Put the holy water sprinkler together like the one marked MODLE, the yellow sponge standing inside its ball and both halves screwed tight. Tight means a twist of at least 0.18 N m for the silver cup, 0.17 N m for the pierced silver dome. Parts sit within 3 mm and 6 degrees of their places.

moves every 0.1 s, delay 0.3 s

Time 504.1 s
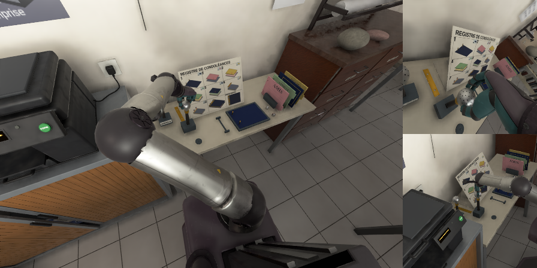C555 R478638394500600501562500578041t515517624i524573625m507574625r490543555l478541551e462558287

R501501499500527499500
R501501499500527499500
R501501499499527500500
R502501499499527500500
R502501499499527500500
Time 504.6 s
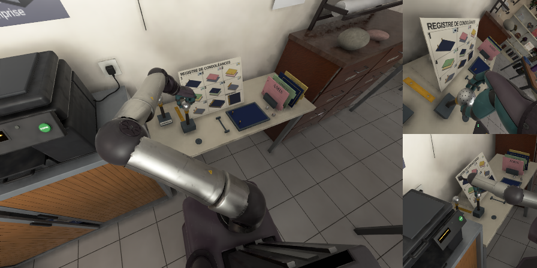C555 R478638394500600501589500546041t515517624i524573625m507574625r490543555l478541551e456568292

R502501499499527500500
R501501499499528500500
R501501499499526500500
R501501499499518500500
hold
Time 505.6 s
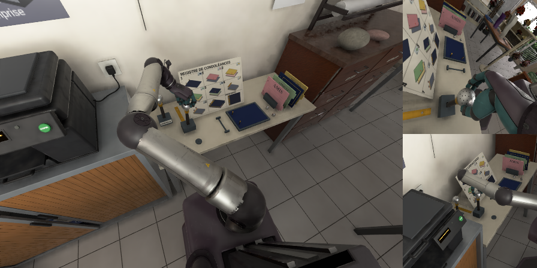C555 R478638394500600501599500486042t515516624i524573625m506574625r490543555l478541551e457578307

Rt500498500i500502500m500502500
Rt500496500i500504500m501504500
Rt501491500i500512500m500512500r500499502l500499501
Rt500490500i500512500m500512500r500496503l500498505
Rt500495500i500508500m500508500r500499505
Rr500499504
Rr500500506l501500502
Rt500501500r500499505l501500502
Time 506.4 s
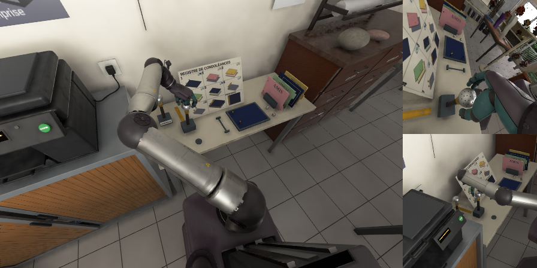C555 R478639394500600500599500486064t515506624i524586626m506586626r490541558l478540554e457578307

Rr500500504
Rr500500502l500500502
Rl500500502
hold
hold
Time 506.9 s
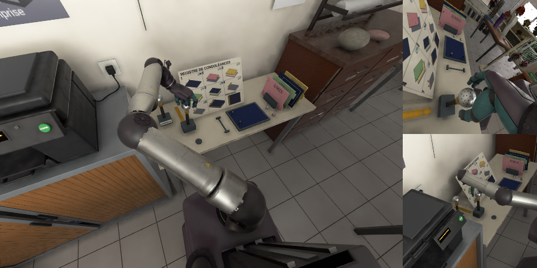C555 R478639394500600500599500486065t515507624i524587626m507587626r490540566l478539558e457578307

R502499499
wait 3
R501499500500489500500
R501499500500477500500
R501498499500460500500
R500498499500447500500
R500499499500439500500e509458456
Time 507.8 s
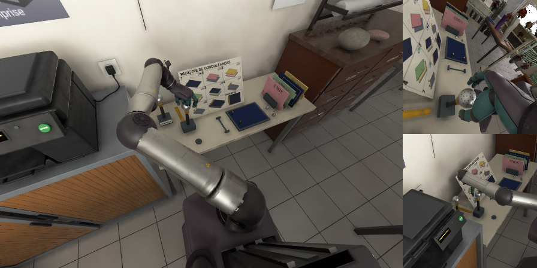C555 R478639394500600500600500498065t515507624i524587626m507587626r490540566l478539559e457576304

R500499499500436500500
R501499499501436500500
R501499499501437500500
R500499498501442500500
R500498498501448500500
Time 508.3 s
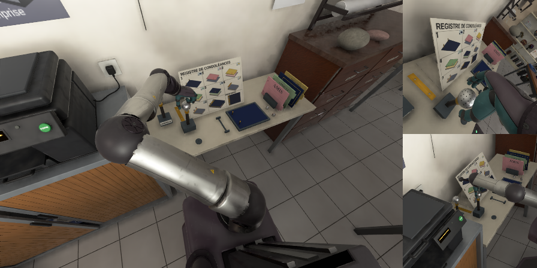C555 R479639394500600499565501576065t515507624i524587626m507587626r490540566l478539559e463557289

R500498498501452501500e576460524
R500497498501456501500
R501497498501458501500e569480527
R501496499501459501500e562488526
R501497499501459501500e555496527
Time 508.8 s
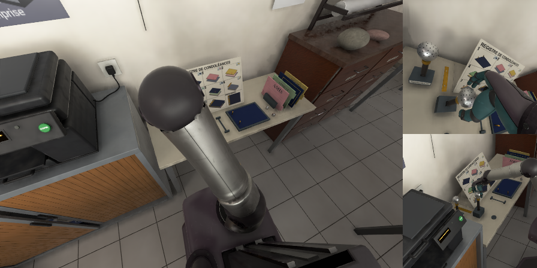C555 R478639394501600499491501600065t515507624i524587626m507587626r490540566l478539559e493536296

R500497500501458501500
R500497499500456502500
R500497499500450502500
R501498499499443502500
R501498500499438501500
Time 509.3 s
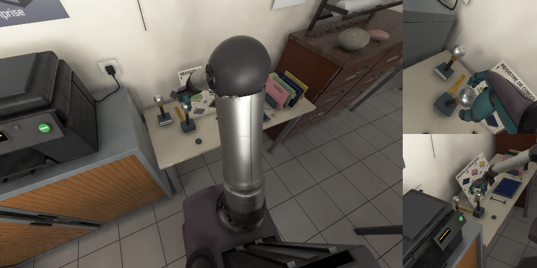C555 R477639394502600500433501574065t515507624i524587626m507587626r490540566l478539559e517534307

R502499500499437501500
R503499499499446501500
R503499499499459501500
R503499499499476501500
hold
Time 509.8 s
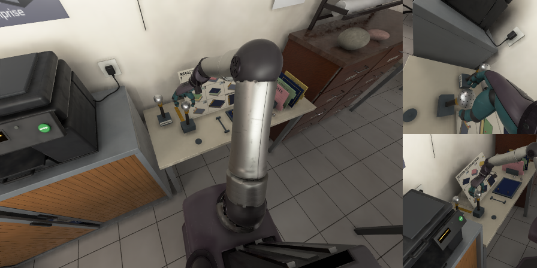C555 R477639394501600501400501495065t515507624i524587626m507587626r490540566l478539559e527544324

hold
R501499499
R500499499500500500500
hold
hold
hold
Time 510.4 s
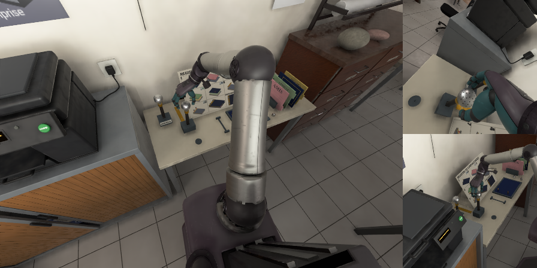C555 R477638393500600500403500474065t515507624i524587626m507587626r490540566l478539559e528548329

R500499499
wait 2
Rt500505500i499496500m500495500
hold
Rt500505500i500496500m500495500
Rt500504500i500495500m500495500
Rt500504500i500495500m500495500
Rt500504500i500495500m500494500
Rt500504500i500495500m500494500
